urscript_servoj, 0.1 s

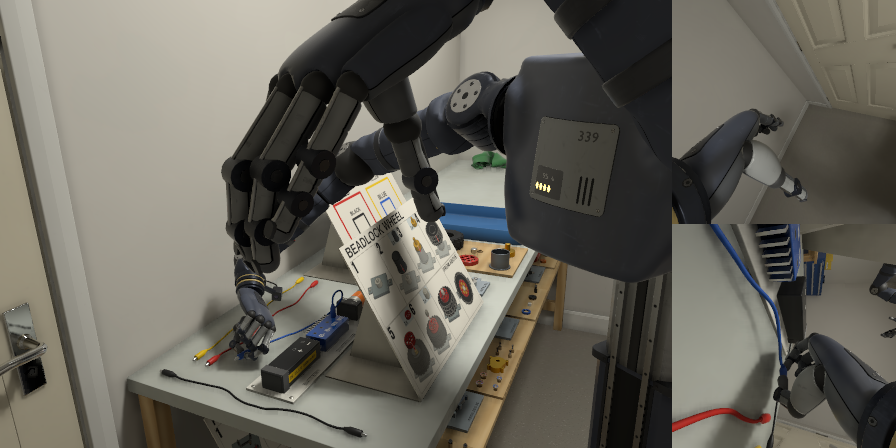R joints 35 65 -74 54 -17 66 -3, 472 -449 20, 68 30 -67, -36 93 5, 1, tips 18 35 106, 19 57 108, 7 45 63, -10 42 57, -22 41 52. L joints 81 34 -33 96 53 -115 35, 576 236 502, 0 0 -100, -100 0 0, 96, tips 15 12 123, 21 -106 124, 4 -106 125, -13 -107 122, -28 -104 102. Torso joints 830. Camera 718 513 600, -42 -86 -31, -89 45 -4
servoj([0.6124, 1.1425, -1.2839, 0.9499, -0.3050, 1.1540, -0.0568]) # right
rq_move(252) # right
set_thumb([0.018, 0.035, 0.106]) # right
set_index([0.019, 0.057, 0.108]) # right
set_middle([0.007, 0.045, 0.063]) # right
set_ring([-0.010, 0.042, 0.057]) # right
set_little([-0.022, 0.041, 0.052]) # right
servoj([1.4182, 0.5955, -0.5834, 1.6831, 0.9196, -2.0113, 0.6074]) # left
rq_move(0) # left
set_thumb([0.015, 0.012, 0.123]) # left
set_index([0.021, -0.106, 0.124]) # left
set_middle([0.004, -0.106, 0.125]) # left
set_ring([-0.013, -0.107, 0.122]) # left
set_little([-0.028, -0.104, 0.102]) # left
set_torso([0.830])

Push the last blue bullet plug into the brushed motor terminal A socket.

servoj([0.6471, 1.2334, -1.3210, 1.0412, -0.3331, 1.1522, 0.1432]) # right
rq_move(255) # right
set_thumb([0.019, 0.042, 0.103]) # right
set_index([0.020, 0.049, 0.104]) # right
set_ring([-0.011, 0.042, 0.056]) # right
set_little([-0.021, 0.041, 0.051]) # right
servoj([1.4182, 0.5948, -0.5840, 1.6822, 0.9189, -2.0107, 0.6072]) # left
